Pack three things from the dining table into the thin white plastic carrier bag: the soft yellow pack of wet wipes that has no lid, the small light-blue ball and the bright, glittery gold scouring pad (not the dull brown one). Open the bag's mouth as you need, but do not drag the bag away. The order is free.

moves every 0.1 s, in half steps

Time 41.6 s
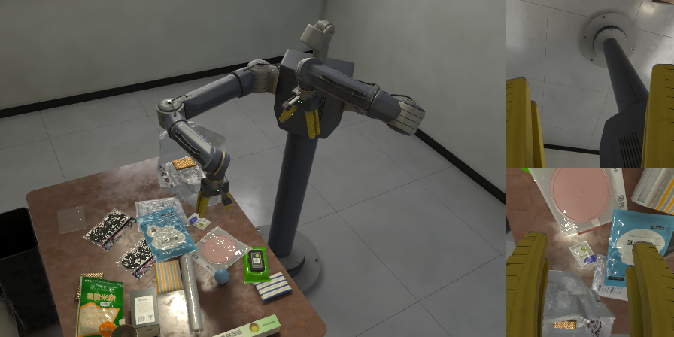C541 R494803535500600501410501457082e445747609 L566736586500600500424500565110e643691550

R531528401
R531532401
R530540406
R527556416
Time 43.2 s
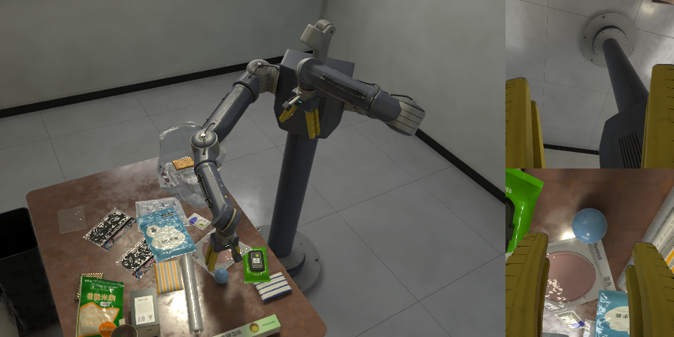C541 R505834501500600500410500457082e480763583 L566736586500600500424500565110e643691550

R500570500
R501574502
R500566500
R500558500
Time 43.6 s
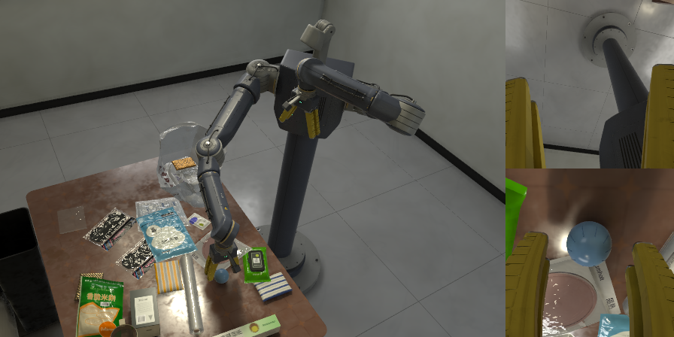C541 R505848502500600500410500457082e485771583 L566736586500600500424500565110e643691550

R502550499
R499538498
R500528500
R500516500
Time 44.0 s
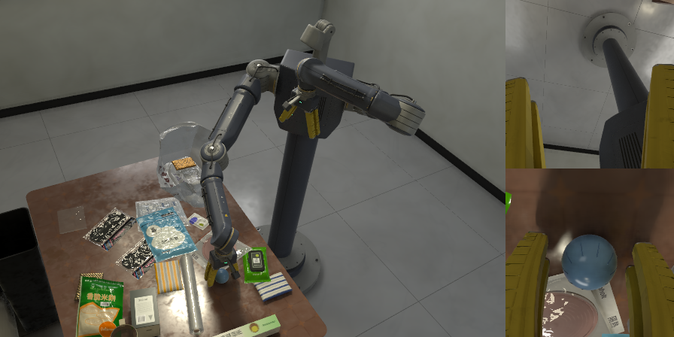C541 R506857502500600500410500457082e489776583 L566736586500600500424500565110e643691550

hold
hold
R500498500500500500460
hold
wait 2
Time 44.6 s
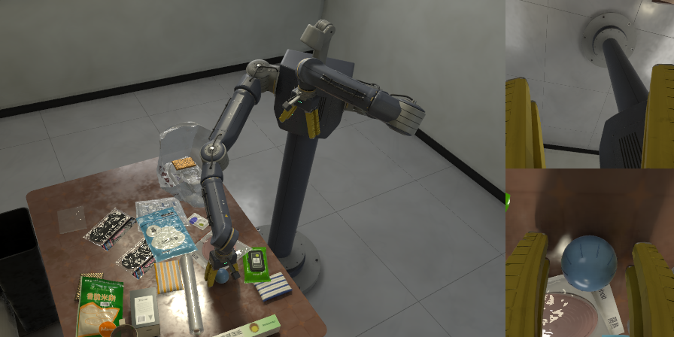C541 R505857501500600500410500457082e490776583 L566736586500600500424500565110e643691550

hold
hold
hold
hold
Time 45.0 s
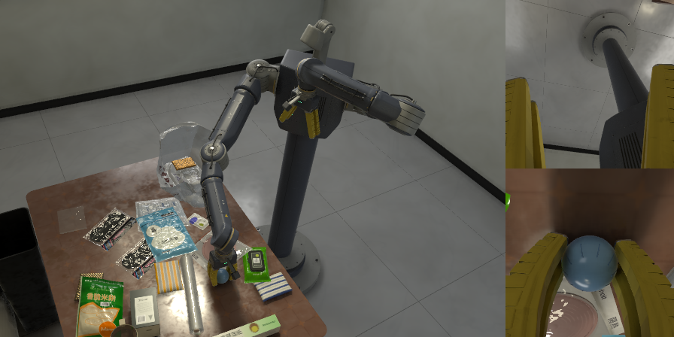C541 R505857501500600500410500457047e490776583 L566736586500600500424500565110e643691550

hold
R500500500500500500495
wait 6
R500490500
R500476500
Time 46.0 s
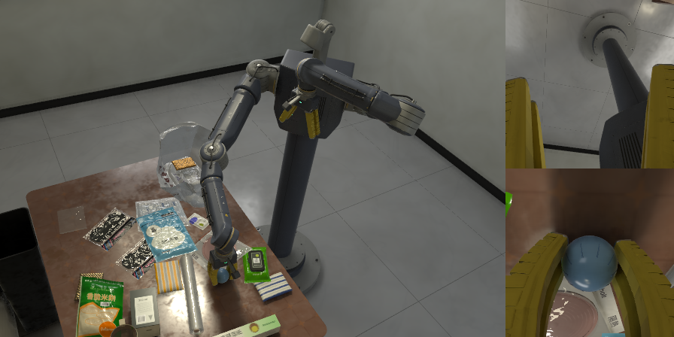C541 R506856501500600500410500457047e489776583 L566736586500600500424500565110e643691550

R498456504
R497440507
R495426513e456466511
R495416521e449462514
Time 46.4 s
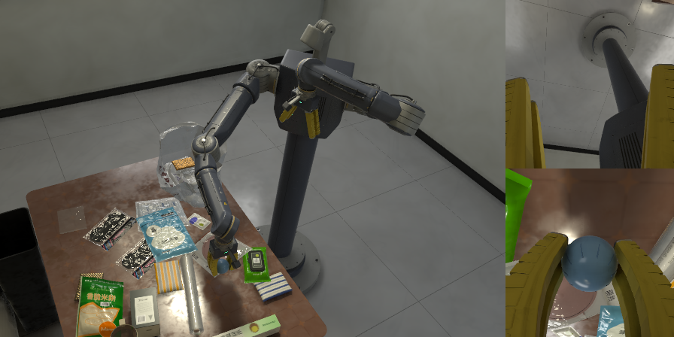C541 R505841504500600499410500457047e481769585 L566736586500600500424500565110e643691550

R493420525
R493430525
R495452518
R498470511
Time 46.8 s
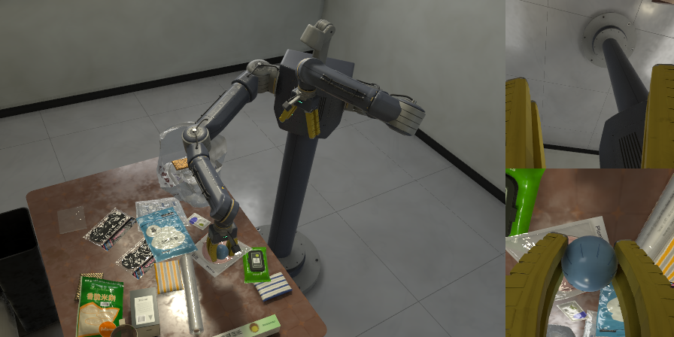C541 R503828508500600500410500457047e472762588 L566736586500600500424500565110e643691550

R501486504
hold
hold
hold
R495494511500496500500
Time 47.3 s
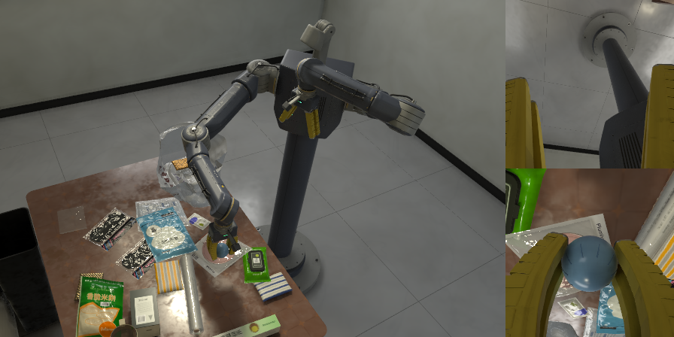C541 R503827508500600500410500457046e471760588 L566736586500600500424500565110e643691550

R493484525500490500500
R485472545500482500500
R481462564500476500500
R476452578502470499500
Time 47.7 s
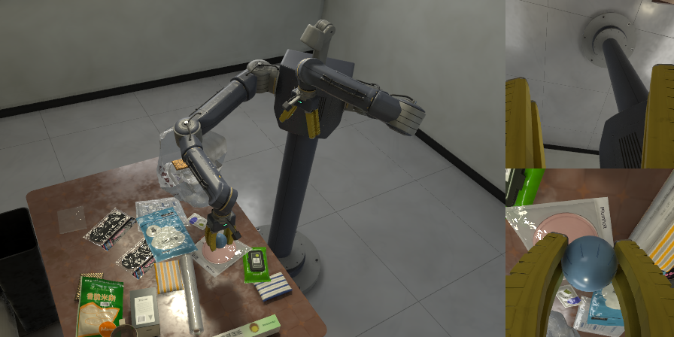C541 R500822518499600499416499446047e461757595 L566736586500600500424500565110e643691550

R475448583502466499500
R474448586502466499500
R473446587503466498500e438468562
R472450590504464499500
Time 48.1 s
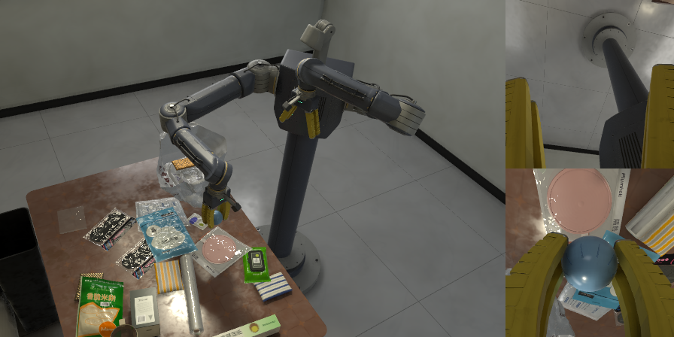C541 R495812534500600498430499428047e446749608 L566736586500600500424500565110e643691550

R470454591503464501500
R466460592503464501500
R464464593502464499500
R463470594502464499500
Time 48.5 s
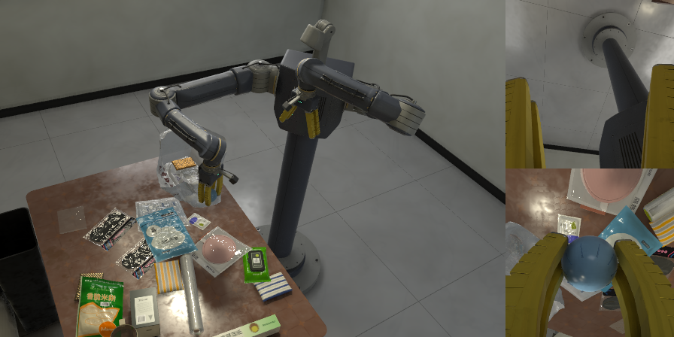C541 R487801556500600499455499411047e433742624 L566736586500600500424500565110e643691550

R461476595503464501500
R458482594503464501500
R455486594503464501500
R454490595503466501500
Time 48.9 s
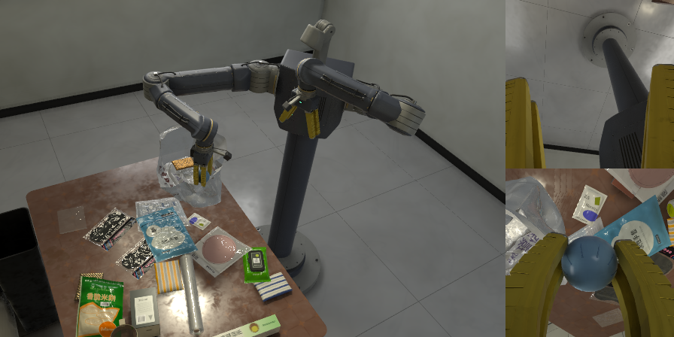C541 R480797574500600499478499402047e424738645 L566736586500600500424500565110e643691550

R451496595503466501500
R451500595503466501500
R451500595502466499500
R453500593502466499500
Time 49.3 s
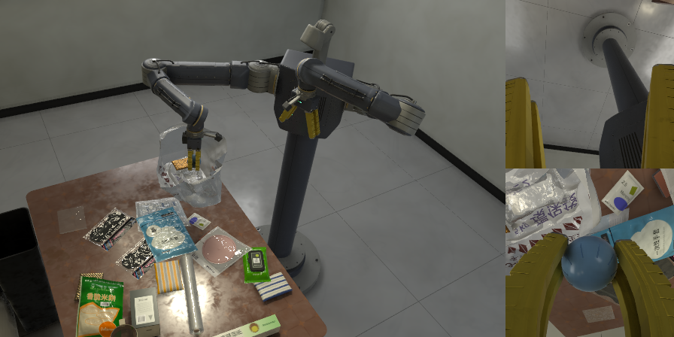C541 R468796598500600499507499400047e419737669 L566736586500600500424500565110e643691550

R452502592503466501500
R454510588501464502500
R458522583501464502500
R462542572501470502500
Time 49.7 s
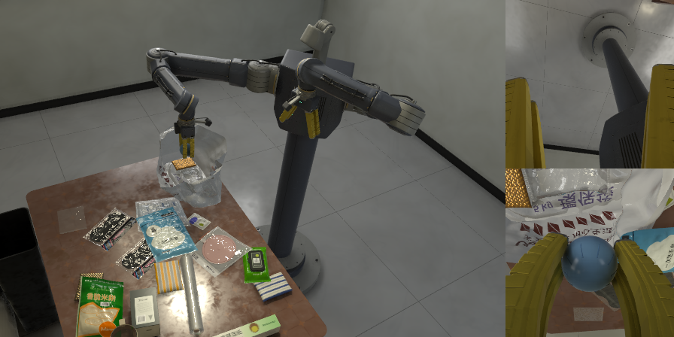C541 R458799617500600499534499406047e420738695 L566736587500600500424500565110e643691550

R466562560503478501500
R476580543502488499500
R484594526
R491600511498500501500
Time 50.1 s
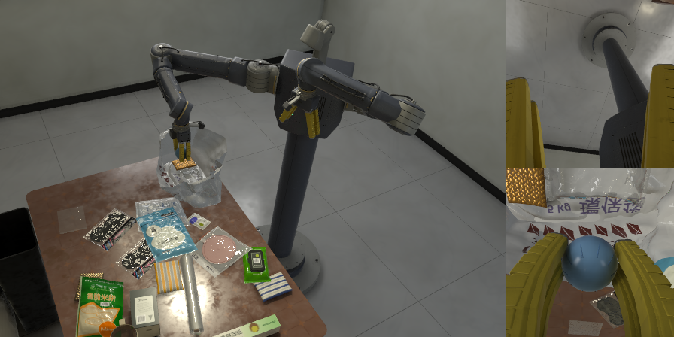C541 R452813627501600501544500410047e422740706 L566736587500600500424500565110e643691550

R495602503
R497602502
R498598501
R499584498
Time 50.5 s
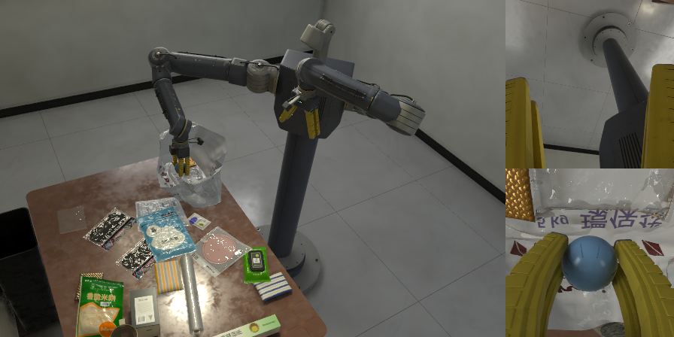C541 R451838628500600501544500410047e420743699 L566736586500600500424500565110e643691550

R499568498
R500556500
R500550500
R500542500
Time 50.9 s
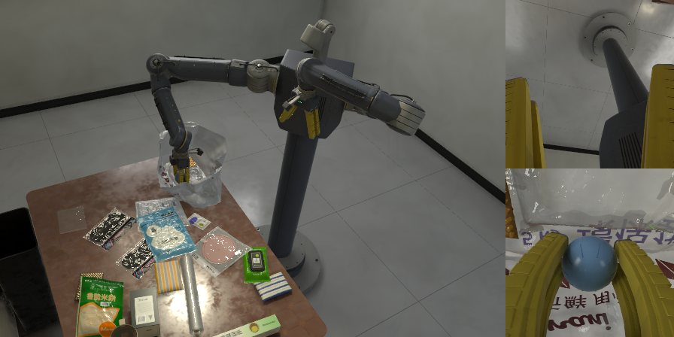C541 R451851628500600500543500410047e420746693 L566736586500600500424500565110e643691550

R500530500500500500526
R500514500
R500504500
hold
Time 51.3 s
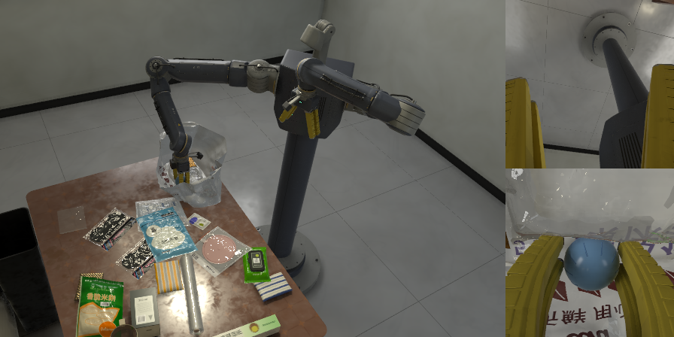C541 R451856628500600500543500410061e419748691 L566736586500600500424500565110e643691550

hold
hold
hold
hold
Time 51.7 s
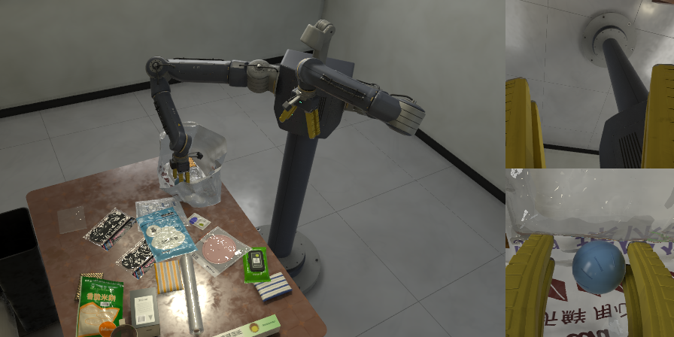C541 R451856628500600500543500410073e419748691 L566736586500600500424500565110e643691550

hold
hold
hold
hold
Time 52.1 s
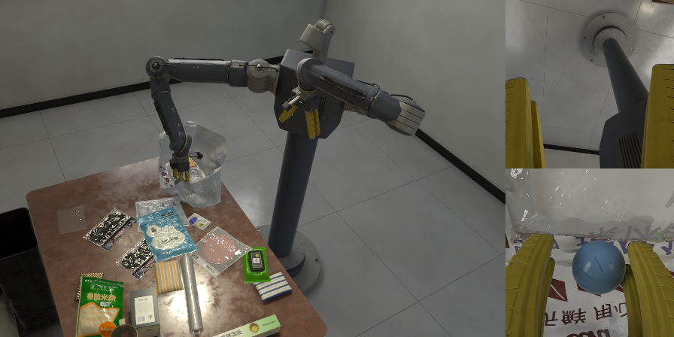C541 R451856628500600500543500410073e419748691 L566736586500600500424500565110e643691550

hold
hold
R500488500
R500474500
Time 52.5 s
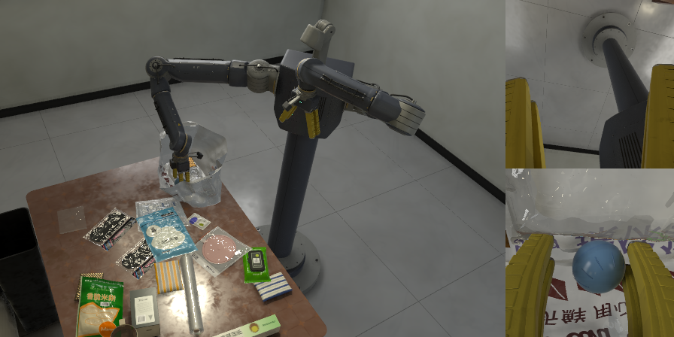C541 R451855628500600500543500410073e419747692 L566736586500600500424500565110e643691550

R500454500
R500438500
R500428500
R500424500
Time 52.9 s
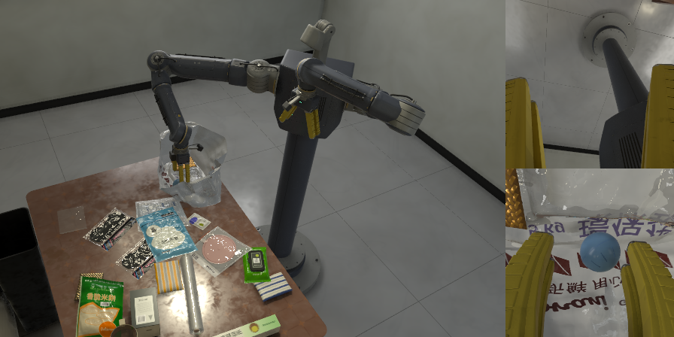C541 R451842628500600500543500410073e420744698 L566736586500600500424500565110e643691550

R502416499
R504408499
R504404499
R502402496e506496523
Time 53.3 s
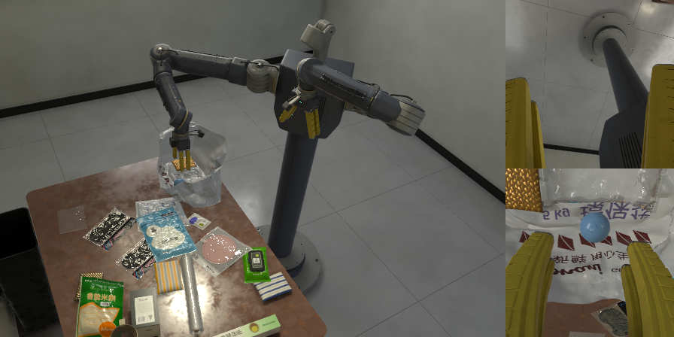C541 R452822628500600500543500410073e421740705 L566736586500600500424500565110e643691550

R502402489
R504394478
R505404465
R501416448
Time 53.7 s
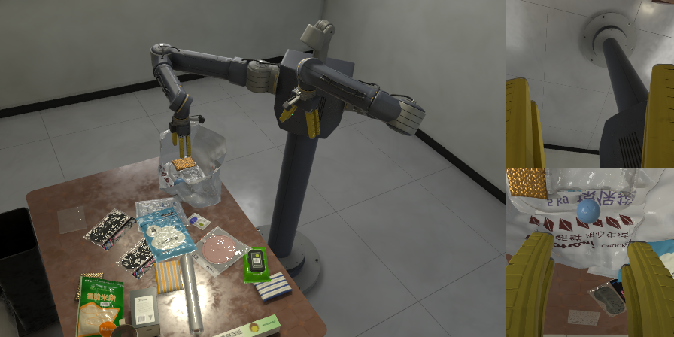C541 R452804624500600499543499410073e421739704 L566736587500600500424500565110e643691550

R501426434
R501434424
R499442418
R498446416
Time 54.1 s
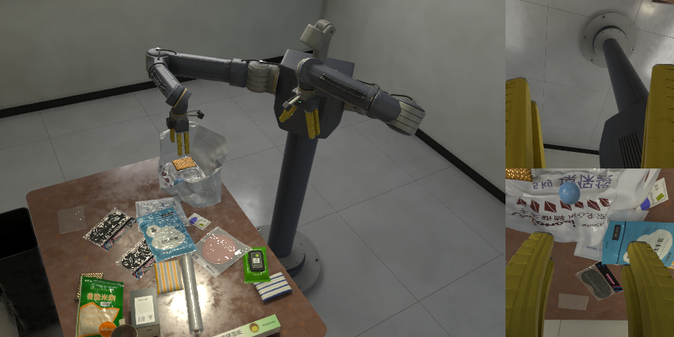C541 R452786607500600500544500410073e419736686 L566736586500600500424500565110e643691550

R500452422
R501458431
R499470450e503480452
R500484471
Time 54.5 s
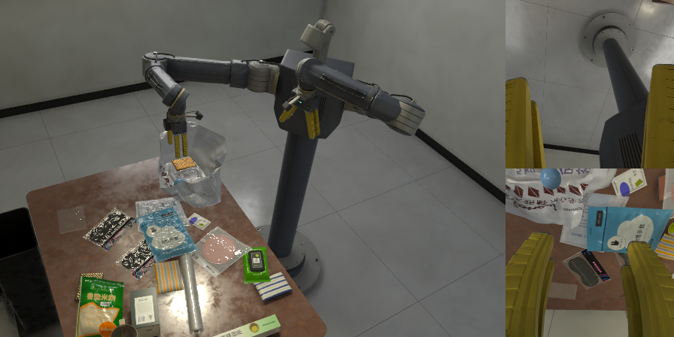C541 R452778594501600500544500410073e419732671 L566736586500600500424500565110e643691550

R501492487
R499498496
hold
hold
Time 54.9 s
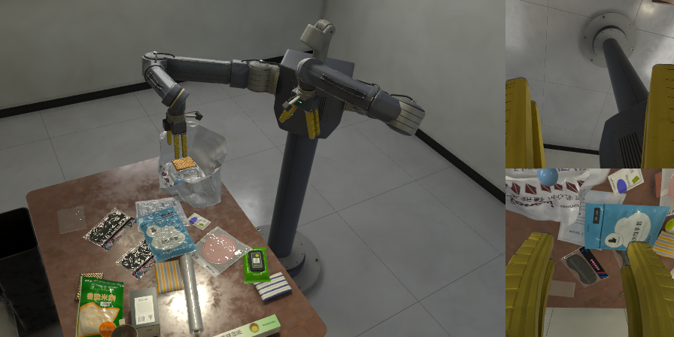C541 R452776591500600500543500410073e419731669 L566736586500600500424500565110e643691550

hold
hold
hold
hold
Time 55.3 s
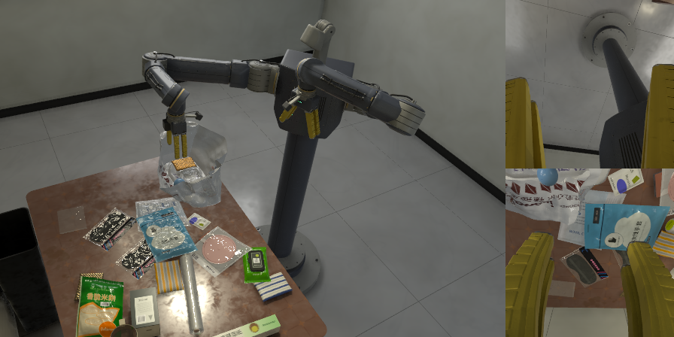C541 R452776591500600500543500410073e419731669 L566736586500600500424500565110e643691550

hold
hold
hold
hold
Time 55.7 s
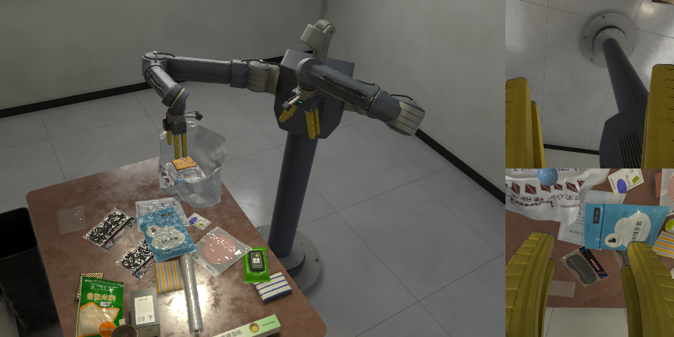C541 R452776591500600500543500410073e419731669 L566736586500600500424500565110e643691550

done
